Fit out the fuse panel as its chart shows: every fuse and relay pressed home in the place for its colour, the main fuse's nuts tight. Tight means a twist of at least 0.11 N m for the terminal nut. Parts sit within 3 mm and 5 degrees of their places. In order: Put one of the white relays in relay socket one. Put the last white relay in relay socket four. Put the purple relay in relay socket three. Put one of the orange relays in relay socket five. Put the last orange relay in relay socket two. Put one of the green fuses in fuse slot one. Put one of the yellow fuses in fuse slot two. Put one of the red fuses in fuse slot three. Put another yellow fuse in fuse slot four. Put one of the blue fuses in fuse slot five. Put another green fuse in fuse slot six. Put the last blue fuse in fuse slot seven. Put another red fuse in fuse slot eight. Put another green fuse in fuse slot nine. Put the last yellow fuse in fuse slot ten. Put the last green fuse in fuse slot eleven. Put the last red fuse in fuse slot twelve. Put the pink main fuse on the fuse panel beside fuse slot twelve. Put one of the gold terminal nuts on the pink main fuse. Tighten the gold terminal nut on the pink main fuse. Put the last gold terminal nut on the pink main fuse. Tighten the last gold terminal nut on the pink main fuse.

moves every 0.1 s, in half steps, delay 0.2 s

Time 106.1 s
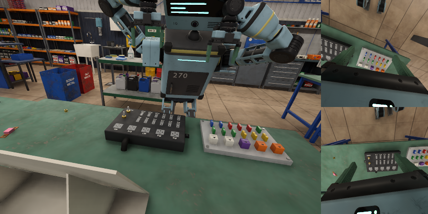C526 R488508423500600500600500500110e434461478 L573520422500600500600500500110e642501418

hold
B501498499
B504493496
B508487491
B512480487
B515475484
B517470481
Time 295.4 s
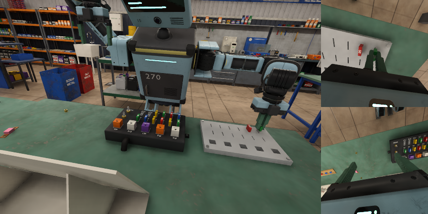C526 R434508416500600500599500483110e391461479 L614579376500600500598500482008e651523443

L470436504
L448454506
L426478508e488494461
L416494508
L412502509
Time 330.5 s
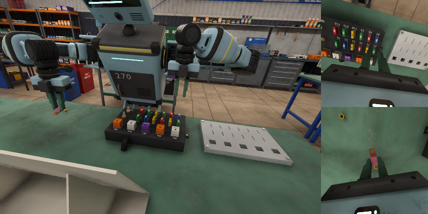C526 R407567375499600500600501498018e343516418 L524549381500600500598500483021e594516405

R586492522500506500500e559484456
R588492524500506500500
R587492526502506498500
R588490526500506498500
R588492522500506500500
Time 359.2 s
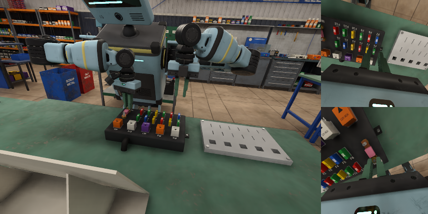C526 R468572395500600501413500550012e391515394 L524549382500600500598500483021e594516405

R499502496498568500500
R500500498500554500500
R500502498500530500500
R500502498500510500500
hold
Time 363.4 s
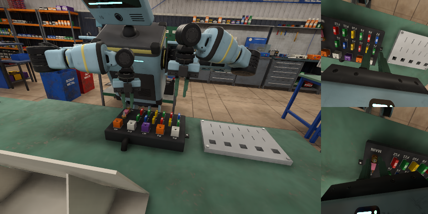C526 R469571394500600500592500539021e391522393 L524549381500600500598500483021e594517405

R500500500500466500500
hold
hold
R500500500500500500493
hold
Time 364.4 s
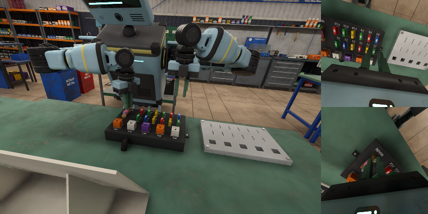C526 R469571395501600500564500577012e391523393 L524549382500600500598500483021e594517405

hold
hold
R498502498500500500504
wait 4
R500500500
hold
hold
hold
R500500500500500500514
R500500500500500500512
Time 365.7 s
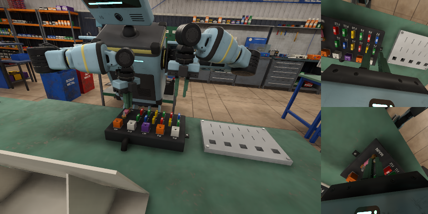C526 R469571395500600500564500577007e392522393 L524549381500600500598500483021e594517405

hold
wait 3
R500504500
R498508500
hold
R500502500
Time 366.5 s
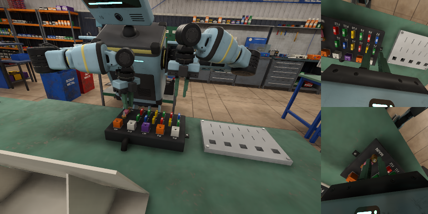C526 R469571395500600500564500577019e392523393 L524549381500600500598500483021e594517405

hold
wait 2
R500500500500500500493
hold
R500500500500500500494
R500500500500500500495
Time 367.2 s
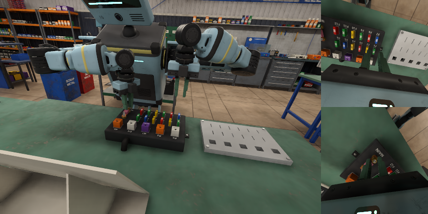C526 R469572395500600500564500577016e391523393 L524549381500600500598500483021e594517405

hold
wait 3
R500500500500524500500
R500500500500552500500
R500500500500580500500
R500500500500598500500
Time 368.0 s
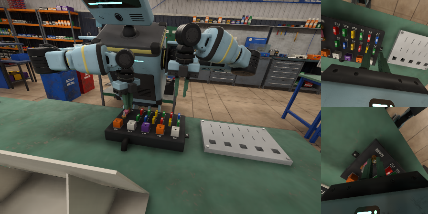C526 R469572395500600500569500573012e392523393 L524549381500600500598500483021e594517405

R500500500500606500500
R500500500500608500500
R500500500500608500500
R500498500500608500500
R500498500500608500500e498490500
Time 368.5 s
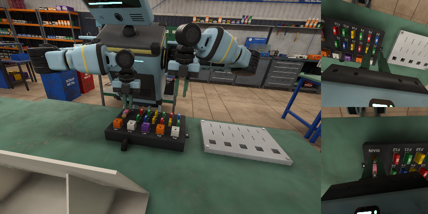C526 R469572395500600500600500494012e392523393 L524549381500600500598500483021e594517405

R498498500500608500500
R498498500500608500500
R498498500500610500500
R498498500500608500500
R498498500500606500500
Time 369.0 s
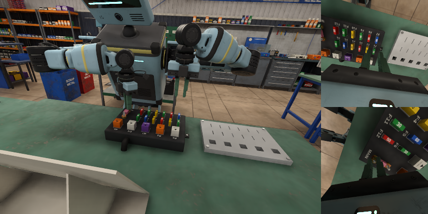C526 R469572394500600500548500413012e391522393 L524549381500600500598500483021e594517405

R498498500500608500500
R498498500500610502500
R500498500500610502500e502488500
R500498500500608502500
R500498500500608500500
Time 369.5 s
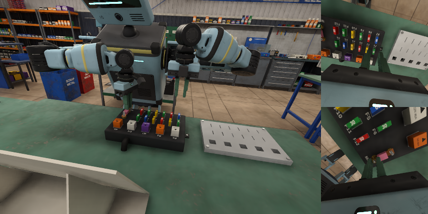C526 R468572394500600500452500412012e391521393 L524549381500600500598500483021e594517405

R498498500500608500500
R498498500500608500500
R498498500500608500500
R500498500500608500500
R500498500500608502500
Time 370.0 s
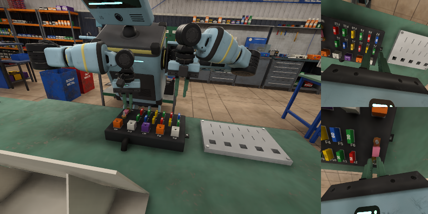C526 R468572395500600500400500493012e391519393 L524549381500600500598500483021e594517405

R498498500500610500500e502486502
R498498500500604500500
R498498498500586500500
R498498498500562500500
R498498498500534500500
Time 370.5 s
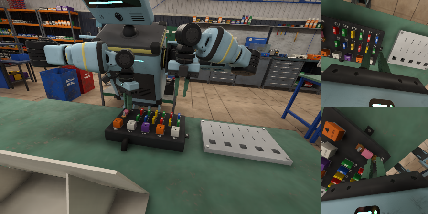C526 R468572395500600500440500580012e391517393 L524549381500600500598500483021e594516405

hold
hold
R500500500500500500500
hold
hold
hold
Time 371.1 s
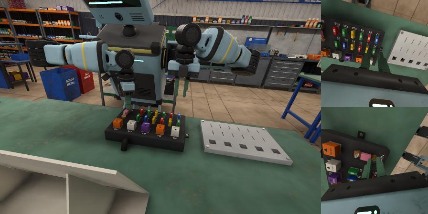C526 R469572395501600500466501594012e391517394 L524549381500600500598500483021e594517405

R500500500500500500515
R500500500500500500507
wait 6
R498498500
R498494500500496500500
R500494500500478502500
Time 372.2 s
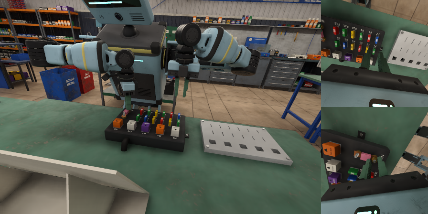C526 R468572395501600500466500594019e391517394 L524549381500600500598500483021e594517405

R500498500500456502500
R500500500500434500500
R500502498500416500500
R500502500500408500500
R502500500500412500500
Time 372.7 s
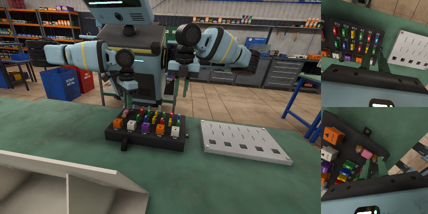C526 R468571395500600500433500575019e391517393 L524549381500600500598500483021e594517405

R500500500500428500500
R500500502500448500500
R501500506500472500500
R502500510500490500500
R502500508
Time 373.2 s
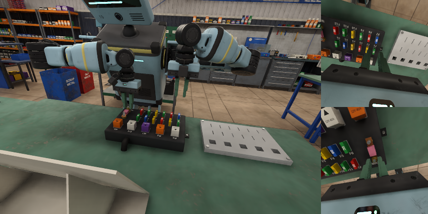C526 R468572395500600500402500519019e391519393 L524549381500600500598500483021e594517405

hold
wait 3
R500504500
R500508500
R500510500
R500508500
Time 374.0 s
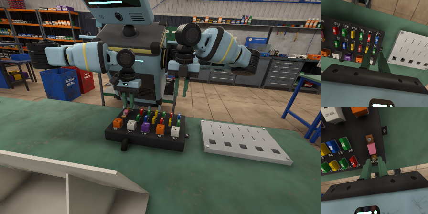C526 R469572396500600500401500517019e392519393 L524549381500600500598500483021e594516405

hold
hold
hold
R498500500500500500491
hold
R500500500
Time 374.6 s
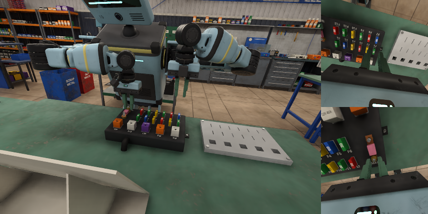C526 R469573396500600500401500517019e392520393 L524549381500600500598500483021e594517405

hold
hold
R500500500500500500497
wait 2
R500500500500516500500
R502500500500532500500
R502500500500546500500
R502498500500552500500
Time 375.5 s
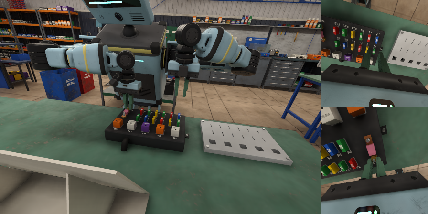C526 R469573396500600500403500525013e392520393 L524549381500600500598500483021e594517405

R502500500500552500500
R502500500500546500500
R500500500500528500500
R500500500
hold
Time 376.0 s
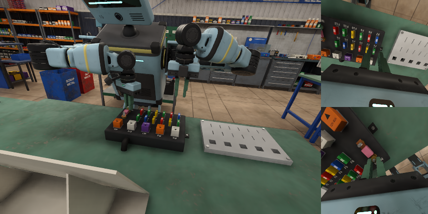C526 R469573396500600500423500563013e392520393 L524549381500600500598500483021e594516405

hold
R500500500500500500507
hold
hold
hold
R500500500500486500500
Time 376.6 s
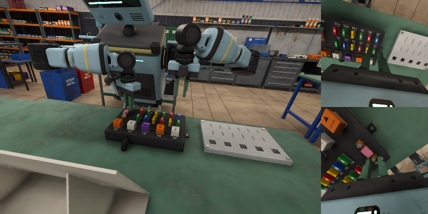C526 R469573396500600500424500565020e392519393 L524549381500600500598500483021e594517405

R498500500500464500500
R496500501500444500500e496496501
R496500501500428500500
R496500503500418500500
R496498503500416500500
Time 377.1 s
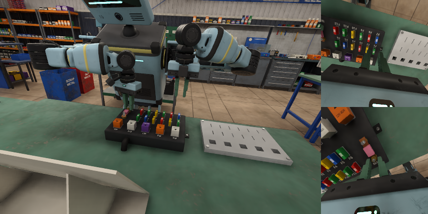C526 R469573396500600500408500538020e392519393 L524549381500600500598500483021e594516405

R496498501500422500500
R496500499500432500500
R498502498500454500500
R500500500500478500500
hold
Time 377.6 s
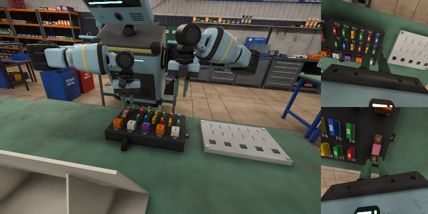C526 R468573396500600500404500470020e391520393 L524549381500600500598500483021e594516405

R500500500
R500500500500502500490
hold
hold
hold
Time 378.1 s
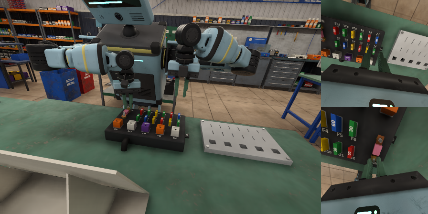C526 R468573396500600500406500466013e391520393 L524549381500600500598500483021e594516405

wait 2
R500500500500518500500
R502500500500540500500
R502500500500554500500
R504500499500562500500
R504500499500566500500
R504500499500564500500
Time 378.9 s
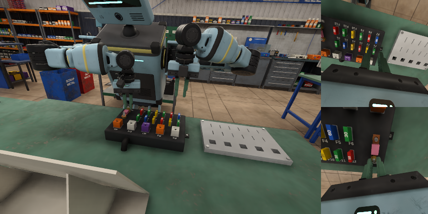C526 R468573396500600500401500490013e391520393 L524549381500600500598500483021e594516405

R504500499500562500500
R504500499500558500500e502492500
R502500500500552500500
R502500500500544500500
R500500502500526500500
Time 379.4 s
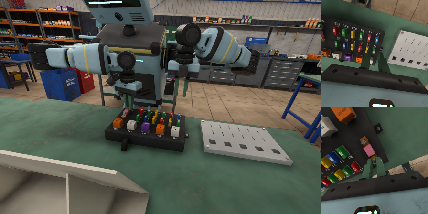C526 R469573396500600500412500547013e392519393 L524549381500600500598500483021e594517405

R500500502
hold
R500500502500500500500
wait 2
R500500502500498500507
hold
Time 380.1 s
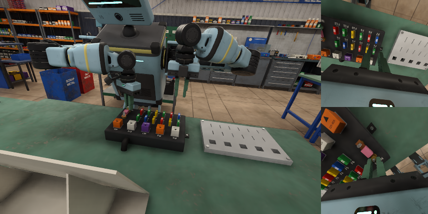C526 R469573396500600500424500565013e393519393 L524549381500600500598500483021e594517405

hold
hold
R500500500500496500500
R498500500500478500500
R498500500500454500500
R496500501500434500500
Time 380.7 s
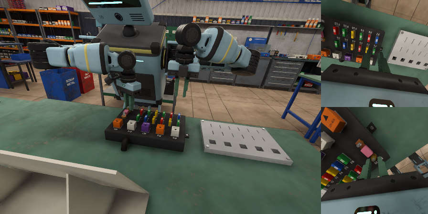C526 R469573396500600500423500563020e393519393 L524549381500600500598500483021e594517405

R496500501500422500500
R496500499500418500500
R496500499500416500500
R496500499500426500500
R496500499500442500500
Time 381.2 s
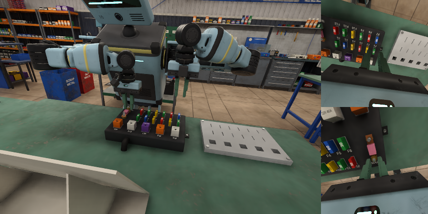C526 R469573396500600500400500509020e392520393 L524549381500600500598500483021e594517405

R498500500500466500500
hold
hold
R500500500500500500490
hold
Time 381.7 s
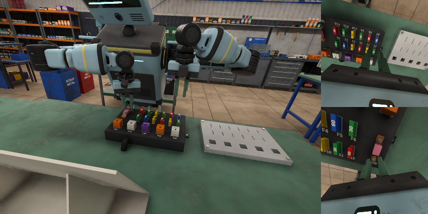C526 R468573396500600500406500466020e391521393 L524549381500600500598500483021e594517405

hold
hold
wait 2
R502500500500520500500
R502500500500540500500
R504500499500554500500
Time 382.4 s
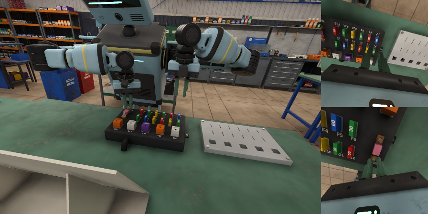C526 R468573396500600500406500466013e391521393 L524549381500600500598500483021e594517405

R504502499500562500500e502492500
R504502499500566500500
R504500499500566500500
R502500498500562500500
R502500498500556500500
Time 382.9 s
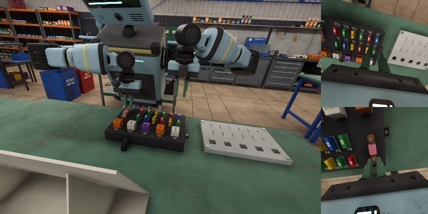C526 R469573396500600500401500514012e392519393 L524549382500600500598500483021e594517405

R502500498500552500500
R502500498500546500500
R500500498500528500500
hold
hold
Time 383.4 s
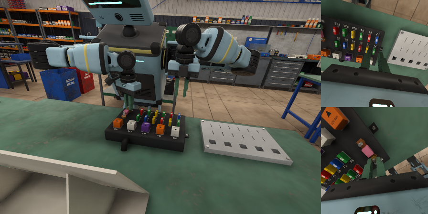C526 R469573396500600500421500561012e392519393 L524549381500600500598500483021e594517405

R500500498500498500507
hold
hold
R500500500500500500500
R500500502500496500500
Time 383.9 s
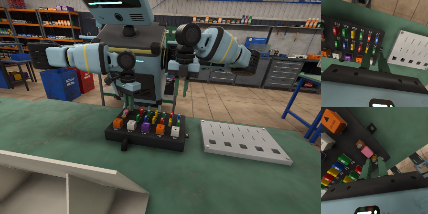C526 R469573396500600500423500564019e392519393 L524549381500600500598500483021e594517405

R498500502500476500500
R498500500500454500500
R496502501500434500500
R496502501500422500500
R496500503500416500500
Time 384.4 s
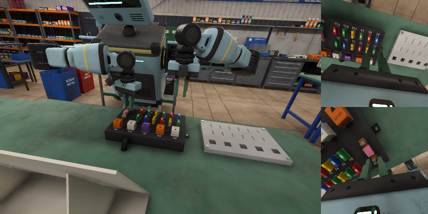C526 R469573396500600500411500545019e392519393 L524549381500600500598500483021e594517405

R496500503500418500500
R496500501500428500500
R498500498500442500500
R498500498500466500500
R500500500
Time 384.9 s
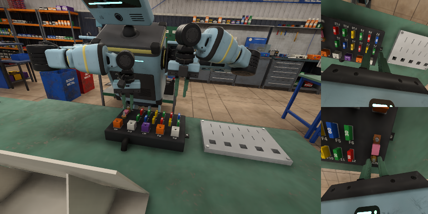C526 R468573396500600500403500475019e391521393 L524549381500600500598500483021e594517405

hold
R500500500500500500490
R500500500
hold
hold
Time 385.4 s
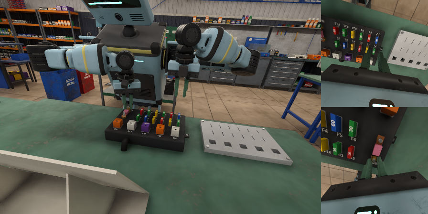C526 R468573396500600500406500465013e391521393 L524549381500600500598500483021e594517405

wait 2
R502500500500520500500e500492500
R502498500500540500500
R502498500500554500500
R502498500500562500500
R504498499500566500500
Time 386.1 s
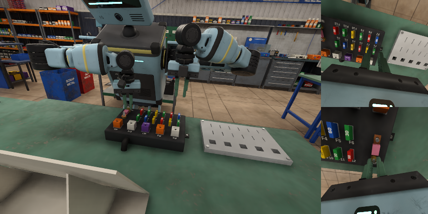C526 R468574396500600500401500484013e391520393 L524549381500600500598500483021e594517405

R504498499500564500500
R504498499500562500500
R504498497500558500500
R502498498500552500500
R502496498500546500500
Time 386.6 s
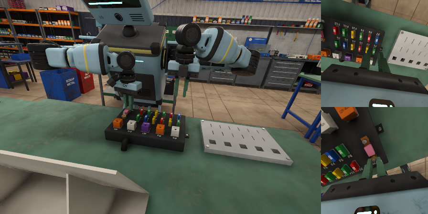C526 R469574396500600500409500542013e392519393 L524549381500600500598500483021e594517405

R502496498500528500500
hold
hold
R500496500498500500515
R500496500498500500507
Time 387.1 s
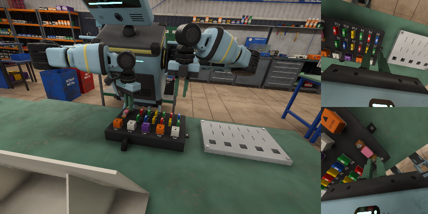C526 R469574396500600501424500564013e392519393 L524549381500600500598500483021e594517405

R500498500
hold
R500502500500496500500
R498500500500476500500
R496500503500452500500
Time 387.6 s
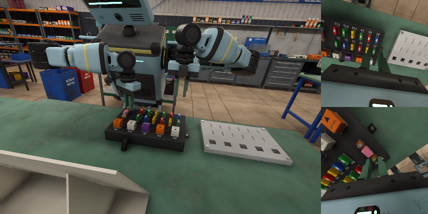C526 R469573396500600500423500564020e393519393 L524549381500600500598500483021e594517405

R496502503500434500500
R496502503500422500500
R496500501500416500500
R496500501500418500500
R496500499500428500500
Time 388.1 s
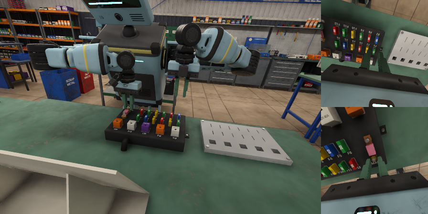C526 R469573396500600500401500516020e392520393 L524549381500600500598500483021e594517405

R496500499500442500500
R498500500500466500500
R500500500
hold
R500500500500500500490
